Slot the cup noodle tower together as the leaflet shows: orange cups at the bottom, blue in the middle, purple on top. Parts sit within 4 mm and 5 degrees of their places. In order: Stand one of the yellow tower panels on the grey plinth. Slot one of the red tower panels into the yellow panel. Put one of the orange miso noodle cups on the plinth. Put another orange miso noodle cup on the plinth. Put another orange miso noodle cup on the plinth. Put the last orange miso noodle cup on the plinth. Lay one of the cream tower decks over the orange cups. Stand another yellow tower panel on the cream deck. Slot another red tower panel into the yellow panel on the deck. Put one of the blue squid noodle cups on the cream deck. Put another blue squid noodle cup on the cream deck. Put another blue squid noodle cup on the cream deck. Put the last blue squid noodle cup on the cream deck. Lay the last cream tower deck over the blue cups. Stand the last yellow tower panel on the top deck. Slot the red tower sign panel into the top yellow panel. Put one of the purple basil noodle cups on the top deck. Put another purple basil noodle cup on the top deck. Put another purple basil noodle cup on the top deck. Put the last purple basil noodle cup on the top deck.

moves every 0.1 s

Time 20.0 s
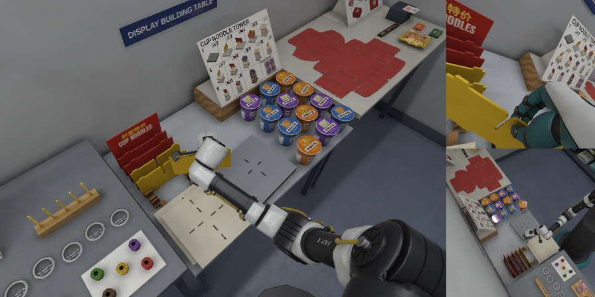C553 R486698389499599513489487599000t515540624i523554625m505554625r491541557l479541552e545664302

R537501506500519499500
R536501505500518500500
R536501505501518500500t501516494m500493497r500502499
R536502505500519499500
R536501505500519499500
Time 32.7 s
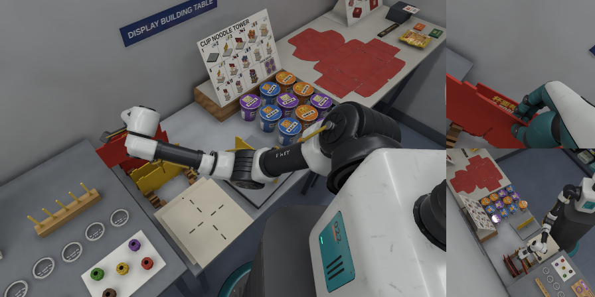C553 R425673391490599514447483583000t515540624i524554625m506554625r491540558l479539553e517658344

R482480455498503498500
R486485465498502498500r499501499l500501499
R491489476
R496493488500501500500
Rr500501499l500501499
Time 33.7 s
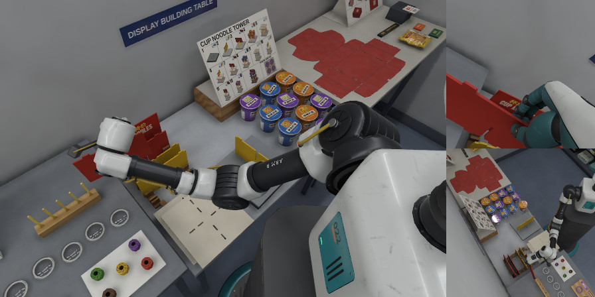C553 R419667375493599512450486585000t515540624i524554625m506554625r490542556l478542551e507654331

B488495503
B483493504
B478492505
B473490506
B468488508
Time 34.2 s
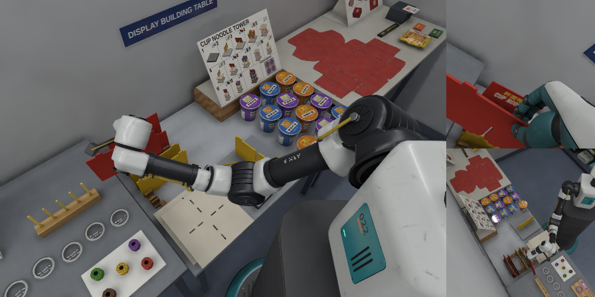C553 R429667376493599512448486584000t515540624i524554625m506554625r490542556l478542551e517655334

B464486509
B460484510
B457483511
B454482512
B451481512
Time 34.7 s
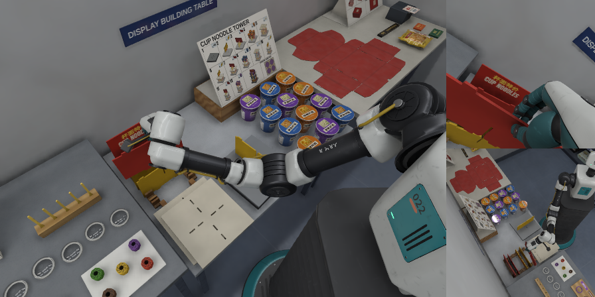C553 R446667379492599512445486582000t515540624i524554625m506554625r490542556l478542551e537655340

B448480513
B446478514
B445478514
B443478514
B442477514
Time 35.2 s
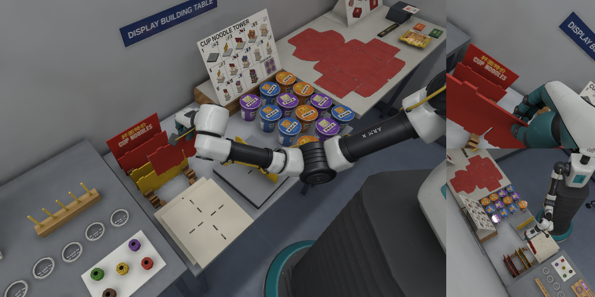C553 R474667384492599511440486579000t515540624i524554625m506554625r490542556l478542551e564655349

B442477514
B442477515
B442477515
B443477514
B444478514
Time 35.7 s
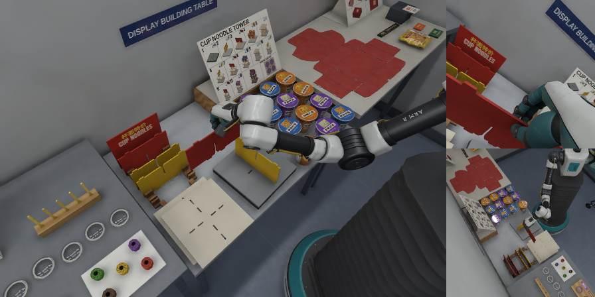C553 R498667390491599511436486576000t515540624i524554625m506554625r490542556l478542551e592654361

B446479514
B448479513
B451480512
B455482511
B457483511
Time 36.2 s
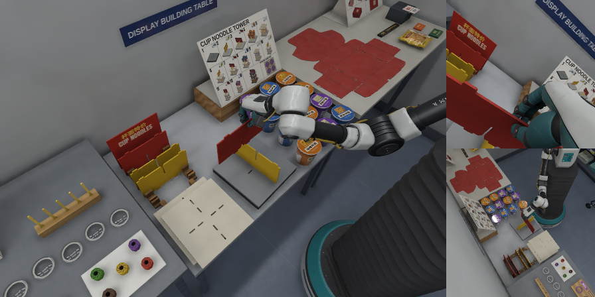C553 R523667398490599510432486572000t515540624i524554625m506554625r490542556l478542551e616654373

B461485510
B464486509
B469488508
B473490507
Rt501514495r500501500 B478492505
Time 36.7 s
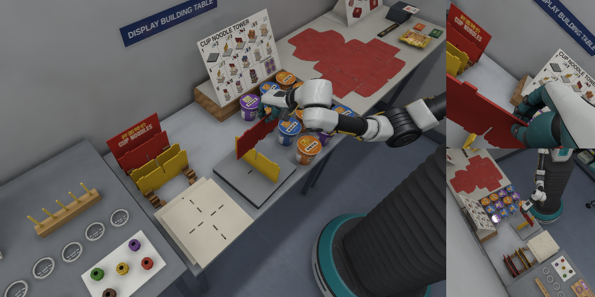C553 R536667402490599510430486570000t515540624i524554625m506554625r490542556l478542551e631654381

B483494504
B488495503
B493497502
hold
hold
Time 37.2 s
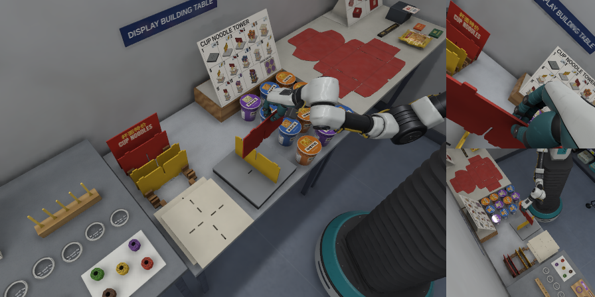C553 R540667404490599510430486570000t515540624i524554625m506554625r490543556l478542551e636654383

R497509498499500501500
R496519498497499502500
R496525500497499502500
R496527500497499502500
R498526499498499502500
